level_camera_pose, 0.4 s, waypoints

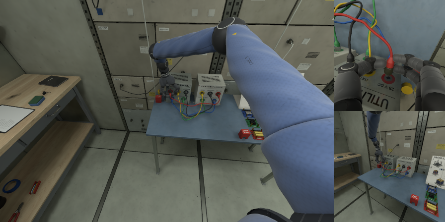R 28 639 832, 22 98 1, -97 22 -3, 13, tips 0 -18 157, 15 16 159, -15 19 160. Base. Camera 761, 0 70 72, 100 0 0
R507660458522598501403522497013t500500500i500500500m500500500 B500500500

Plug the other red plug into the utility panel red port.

R507660459522597501403522497000t500509496i500494497m500490496
